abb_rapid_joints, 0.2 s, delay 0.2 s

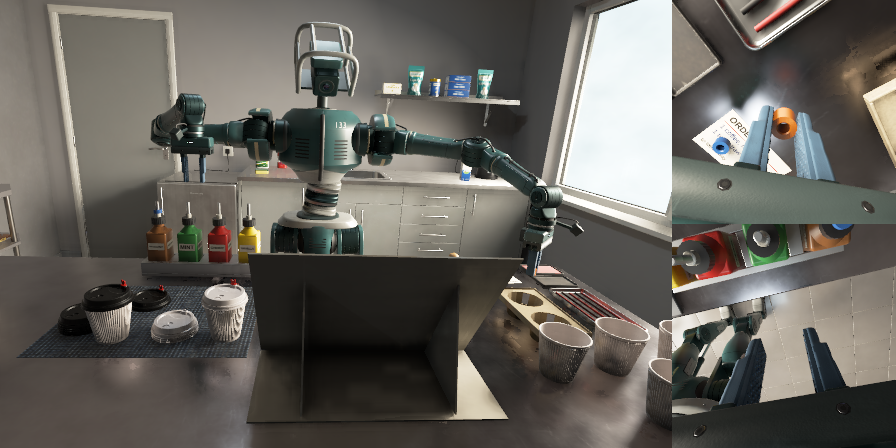R joints 115 95 -94 131 -77 107 38, 279 -379 262, 0 0 -100, 1 -100 0, 36. L joints 87 65 -109 52 103 -72 30, 471 596 70, 0 0 -100, 71 -71 0, 20. Torso joints 507. Base. Camera 1458 -36 467, -96 7 -27, 6 100 5
T_ROB_R: MoveAbsJ [115.0,95.3,-93.8,131.4,-77.3,107.4,37.6], vmax, fine, tool0;
T_ROB_R: g_MoveTo 35.7;
T_ROB_L: MoveAbsJ [86.5,64.9,-108.7,51.7,102.7,-71.8,29.9], vmax, fine, tool0;
T_ROB_L: g_MoveTo 20.4;
Set_torso [507.2];
Set_base [0.0,0.0,0.0];

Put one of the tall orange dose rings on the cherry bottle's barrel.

T_ROB_L: MoveAbsJ [95.5,71.5,-106.8,73.8,95.3,-79.6,41.4], vmax, fine, tool0;
T_ROB_L: g_MoveTo 0.0;
Set_base [0.0,-0.2,0.0];
